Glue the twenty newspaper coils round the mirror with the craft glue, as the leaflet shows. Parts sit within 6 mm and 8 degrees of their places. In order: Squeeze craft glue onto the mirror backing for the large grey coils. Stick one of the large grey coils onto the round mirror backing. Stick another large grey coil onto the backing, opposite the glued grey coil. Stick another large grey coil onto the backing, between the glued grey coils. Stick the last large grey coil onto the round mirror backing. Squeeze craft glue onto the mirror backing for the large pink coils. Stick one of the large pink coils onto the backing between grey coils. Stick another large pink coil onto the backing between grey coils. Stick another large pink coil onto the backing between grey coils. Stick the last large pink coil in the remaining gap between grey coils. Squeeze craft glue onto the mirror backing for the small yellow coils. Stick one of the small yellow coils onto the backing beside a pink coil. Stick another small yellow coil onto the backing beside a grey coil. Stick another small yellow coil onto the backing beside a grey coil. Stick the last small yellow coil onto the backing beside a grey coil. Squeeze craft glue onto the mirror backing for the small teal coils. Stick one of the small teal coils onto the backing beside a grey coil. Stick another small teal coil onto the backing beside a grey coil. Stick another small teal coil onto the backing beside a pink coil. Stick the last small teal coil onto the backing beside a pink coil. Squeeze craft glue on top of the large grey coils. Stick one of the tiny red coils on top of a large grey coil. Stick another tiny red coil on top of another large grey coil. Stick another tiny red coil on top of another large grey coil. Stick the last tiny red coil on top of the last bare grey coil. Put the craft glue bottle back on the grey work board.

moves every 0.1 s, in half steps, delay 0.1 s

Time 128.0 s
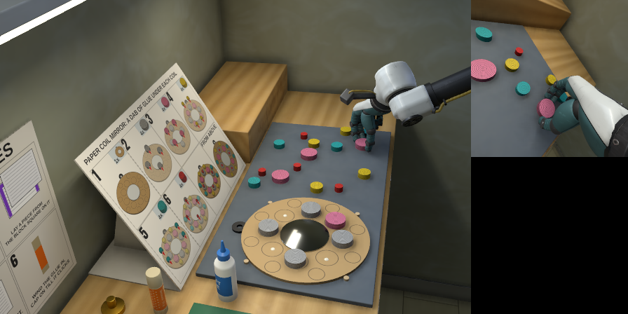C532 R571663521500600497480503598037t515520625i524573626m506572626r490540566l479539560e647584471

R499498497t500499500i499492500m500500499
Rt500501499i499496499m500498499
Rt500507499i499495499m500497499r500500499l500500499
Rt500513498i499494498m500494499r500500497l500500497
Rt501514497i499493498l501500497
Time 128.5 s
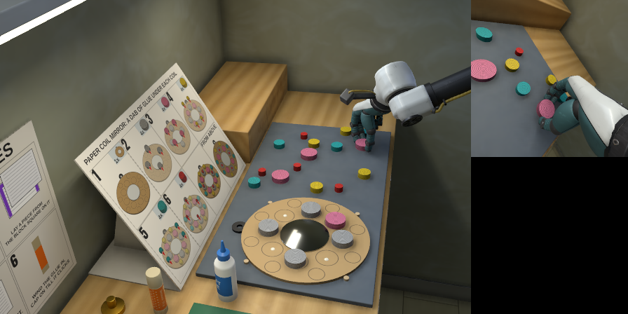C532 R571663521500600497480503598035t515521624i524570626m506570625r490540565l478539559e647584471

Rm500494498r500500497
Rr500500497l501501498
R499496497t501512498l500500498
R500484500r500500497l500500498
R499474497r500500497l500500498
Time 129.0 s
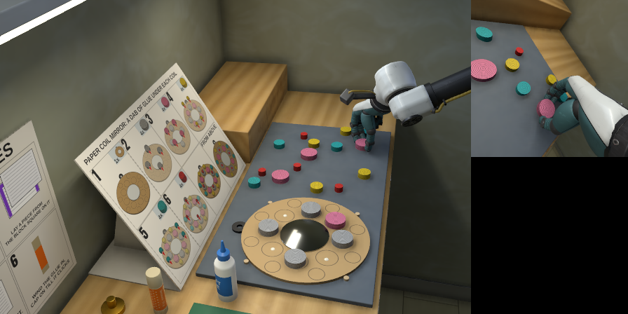C532 R571663521500600496480504598034t515521624i524570626m506570625r490540561l479540555e647583471

R490466488500498500500
R478468472500494500500r500501497l500501498
R463472456500486500500
R451478443501476498500
R439486430500468500500r500501499l500501499
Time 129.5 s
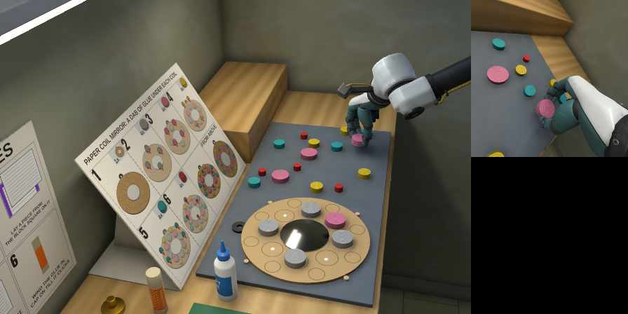C532 R565657514501600497472503596034t515521624i524570626m506570625r490541557l479541552e647580473

R430490420500464500500
R428492413500462500500
R426490408500460500500r499501499
R426492408500460500500
R427494410500460500500
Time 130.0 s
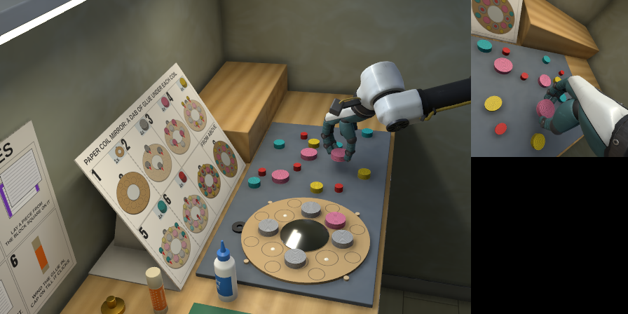C532 R550655496502600497446504584034t515521624i524570626m506570625r490542556l478542551e643594464

R426498412500460500500
R428498413499460502500
R428500413499460502500
R427500410500460500500
R429502411500462500500
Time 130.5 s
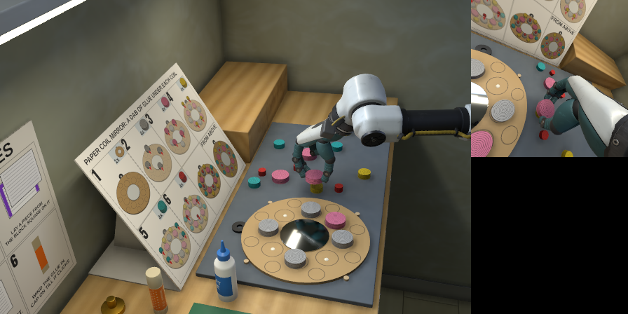C532 R532655475503600498421503561034t515521624i524570626m506570625r490542556l478542551e631609447

R434504415500464500500
R440508426500470500500
R449510438500478500500
R463516456499488502500
R478522472499494502500
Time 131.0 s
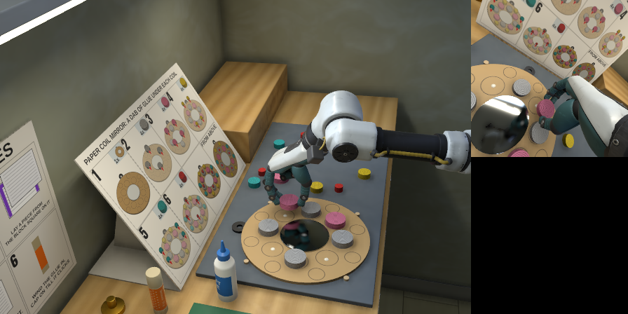C532 R516658456503600499408504539034t515521624i524570626m506570625r490542556l478542551e615617428

R492524488
R500520496
R501510498
hold
R501500498
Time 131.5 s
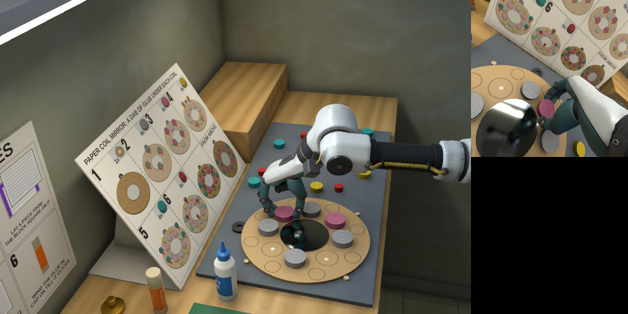C532 R515662455503600498408503538034t515521624i524569625m506570625r490542556l478542551e614617426

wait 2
Rt500506499i500497499m500497499
Rt500501500i500500501m500499500
Rt500498500i500502500m500502500
Rt500496500i500505500m500504500
Rt500495500i500509500m500507500r500499502l500499502
Rt500495500i500510500m500506500r501497503l500499504
Rt500495500i500509500r500499506l500499503
Rt501495500i500507500r500500504l501498503
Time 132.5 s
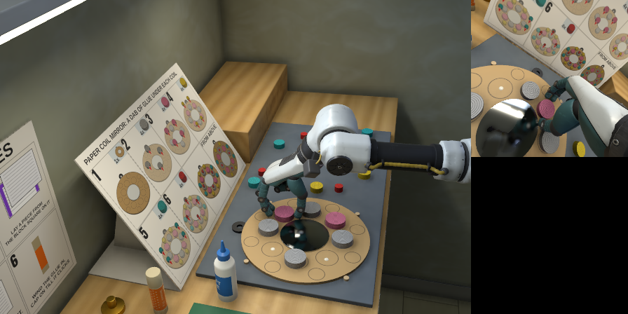C532 R515662455503600498408503538046t514516624i524578625m506577625r490540560l478540555e614617426

R501492498r500500503l501498503
R501478498r500500502l501499504
R505466508t501496500i500499500r500500502
R511460528501496498500t500502500i500497500r500500502
R520464555501492498500t500503500i500496500r500500502
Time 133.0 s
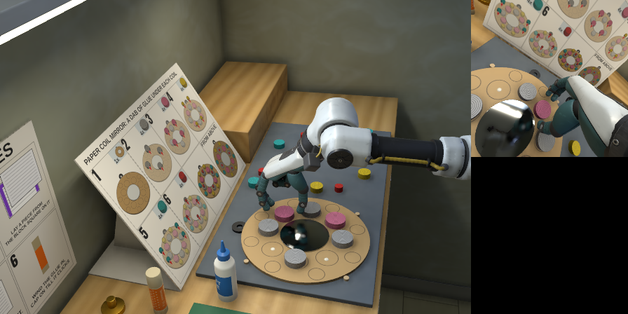C532 R516658456503600498408503538052t515512624i524581625m506577625r490540564l479539559e614617427

R528472579500488500500r500500502
R534482596500486500500t500498500i500503500m500504500
R536486602500484500500
R536490603500484500500i500503500
R539492607499484502500
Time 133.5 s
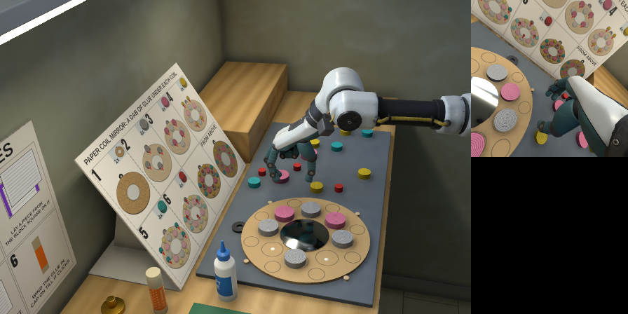C532 R524654479504600499404504526054t515512624i524582625m506581625r490540566l479539559e623605453

R538498609499484502500
R540504609500484500500
R536510603500484500500
R531514593502486501500
R525520574502490501500
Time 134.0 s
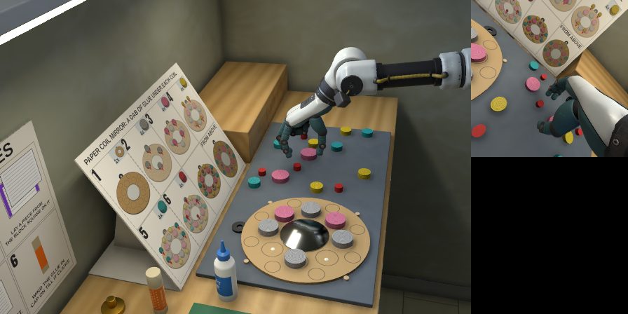C532 R532655503504600499401504514054t515512624i524582625m506581625r490540566l479539559e626593467

R519528552500494500500
R513532528500496500500
R506530511
R504522501
hold
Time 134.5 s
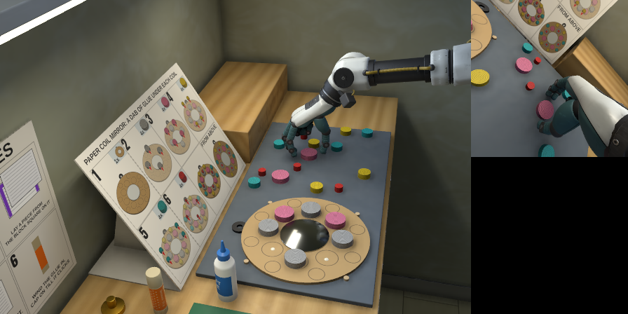C532 R535663513503600499401503510054t515512624i524582625m506581625r490540566l479539559e621591468

hold
hold
Rt500506500i500495500m500496500
hold
Ri500495500m500496500
Rt500504500i500495500m500496500
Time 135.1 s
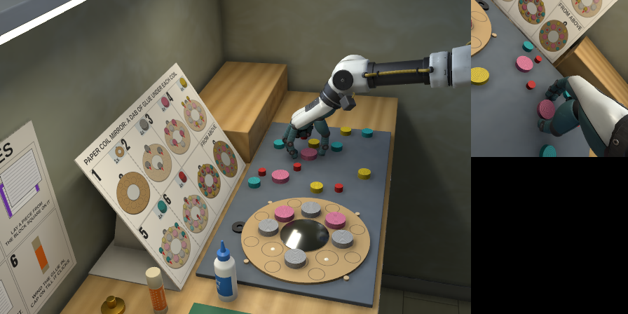C532 R535663513503600500401503510046t515517624i524578625m506578625r490540566l479539559e620592467

Rt500503500i500495500m500496500
Rt500503500i500495500m500496500
Rt500503500i500494500m500496500
Rt500504500i500494500m500496500
Ri500494500m500496500
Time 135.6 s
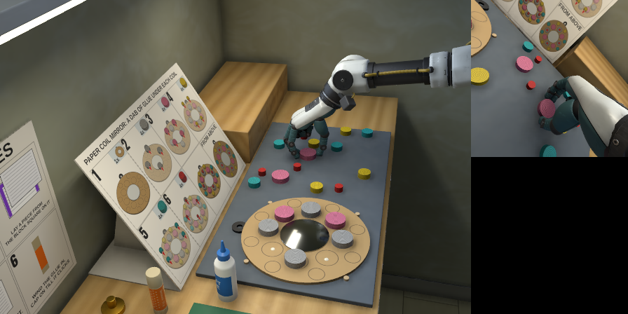C532 R535663513503600500401503510038t515520624i524574626m506573625r490540566l479539559e620592467

Rt500499500i500494500m500501500
Rt499500500i499498500m501500500
Rt500505499i499496499m500498499
Rt501511498i499495498m500495499r500500497l500501498
Rt501513497i499493498m500494498l501500497
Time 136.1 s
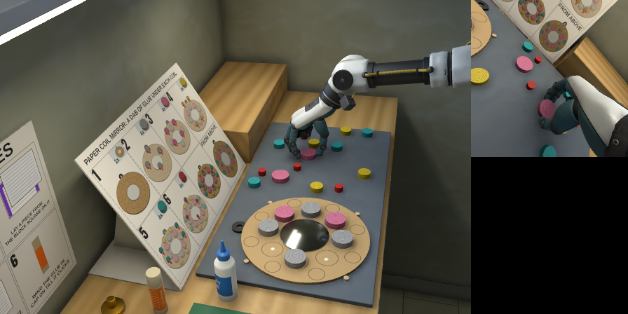C532 R535663513503600499401503510035t515521624i524571626m506572625r490540566l479539559e620592467

Rt501512498r500500497l501500497
Rr500500497l501500498
Rr500500497l500500498
R501496498r500500497l500500498
R501486498
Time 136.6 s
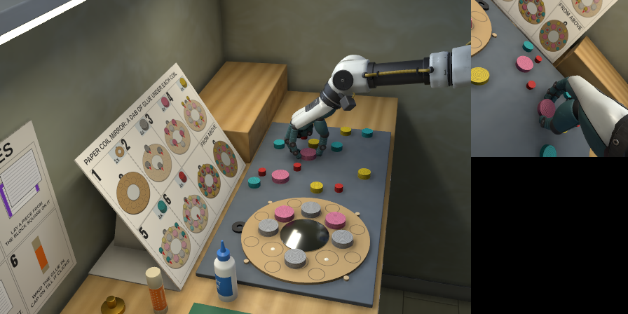C532 R535664513503600500401503510034t515522624i524570625m506571625r490540561l479539555e620592467

R500474494r500501497l500501498
R499466485500498500500
R501466470500494500500
R501472451500484500500r499501498l500501498
R499480435500472500500
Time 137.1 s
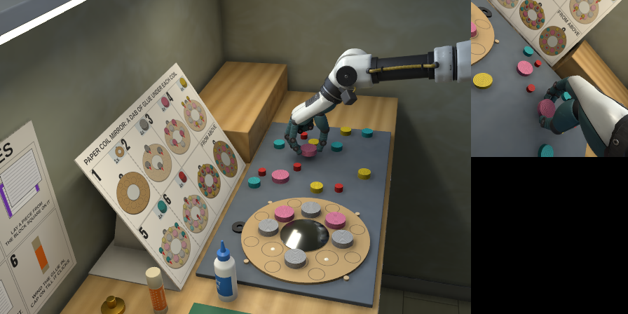C532 R535658510503600500400503507034t515522624i524570625m506571625r490541558l479540553e626589470

R499486425500464500500
R498488416500460500500r500502499l500501500
R499490414500458500500
R498490416498458499500
R500494416498458499500
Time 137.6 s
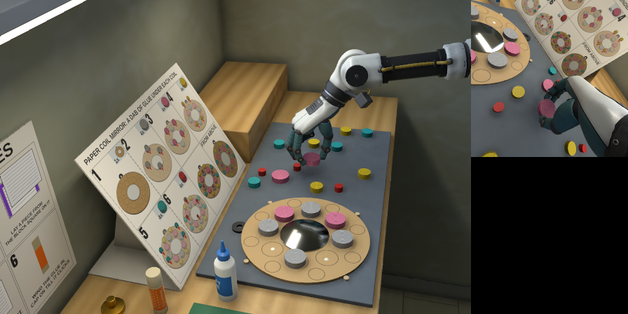C532 R535656491503600501403503476034t515522624i524570625m506571625r490543556l478542551e629589470

R500494416498458499500
R498494416500458500500
R497494413500458500500
R497494411500458500500
R499496412498460499500
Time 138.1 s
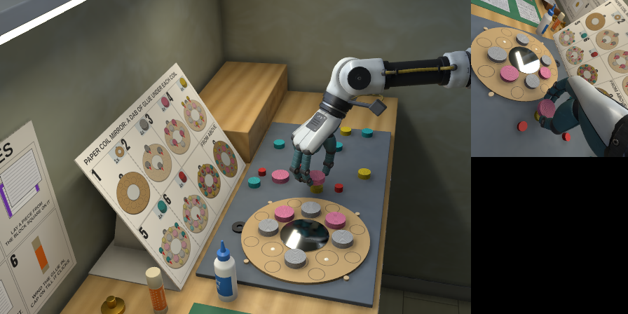C532 R535655471503600502417504444034t515522624i524570625m506571625r490543556l478542551e628595465

R497496413498460499500
R496496415498458499500
R496498415500458500500
R497500418500458500500
R498502416500460500500
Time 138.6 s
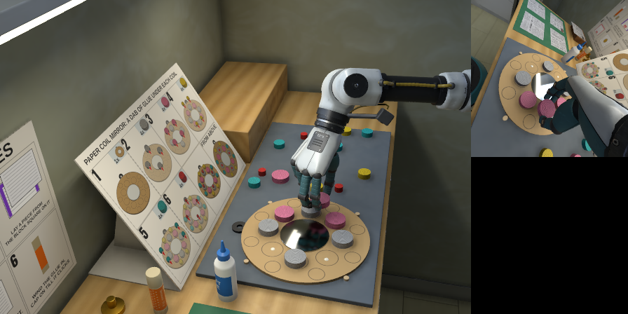C532 R534655452502600503439503421034t515522624i524570625m506571625r490543556l478542551e623603456

R497502413500458500500
R495502412500458500500
R495504417501460498500
R497506424501468498500
R499508435500478500500
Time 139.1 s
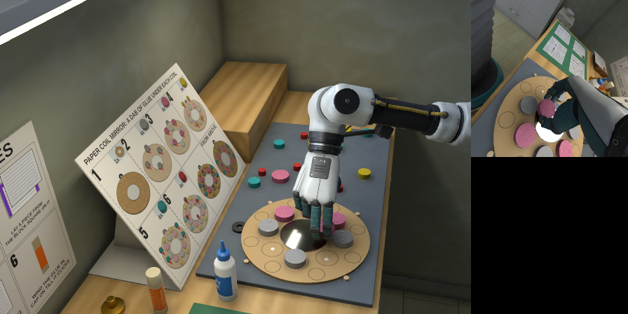C532 R533656430501600504472504404034t515522624i524570625m506571625r490543556l478542551e612613436

R501516453500488500500
R501524470
R501526485
R500520494
R501510498
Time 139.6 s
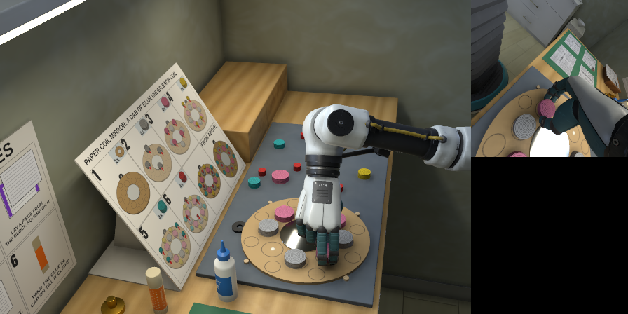C532 R533662422501600504480504402034t515522624i524570625m506571625r490543556l478542551e611616428

hold
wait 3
Rt500506499i500497500m500498500
Rt500499500i500500501m500499500
Rt500498500i500502500m500502500
Rt500496500i500505500m500504500
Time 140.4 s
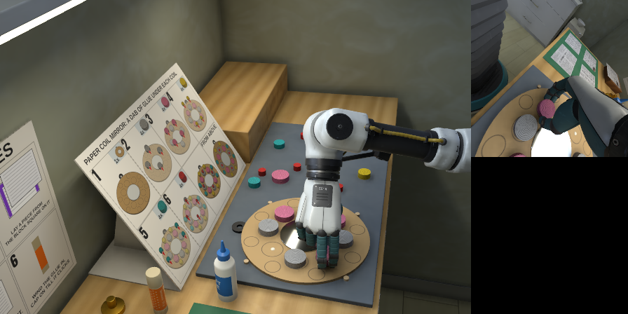C532 R533662422500600503480503402036t515519624i524569626m507571625r490543556l478542551e611616428

Rt500496500i500508500m500507500r500499502l500499501
Rt500496500i500510500m500504500r500496503l501498505
Rt500498500i500510500m500504500r500499505l500499503
Ri500509501m500502501r500499503l501499505
R501492498i500507501m500502501r500501505l501499504
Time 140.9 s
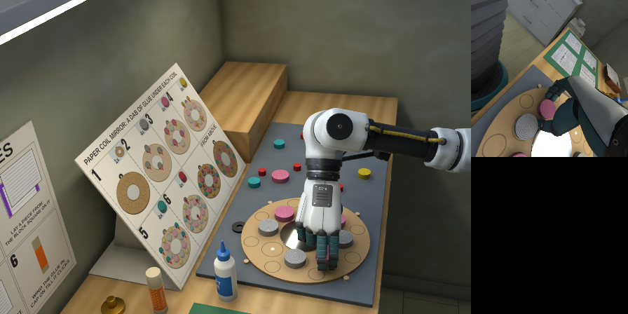C532 R533662422500600503480503402046t515516624i524577625m507577625r490541560l478540555e611616428

R501478498m500502501
R497468507500504500500i500502500m500501500r500501503l500500502
R493464525500510500500i500497500m500499500r500500502l500500501
R488470549500520500500i500496500
R484476571500530500500i500496500
